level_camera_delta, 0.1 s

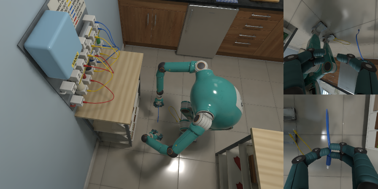R 182 1807 842, -1 96 -26, -100 1 9, 0, tips 0 -10 131, 12 5 132, -12 5 131. L 174 1740 518, 61 69 39, -65 16 74, 26, tips 0 22 129, 12 -21 130, -12 -21 130. Base. Camera 2109, 0 88 48, 100 0 0

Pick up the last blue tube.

R493477499502493501500t500504498i500496497m500497498 L495490502495489491499t500500500i500500500m500500500 B500500500
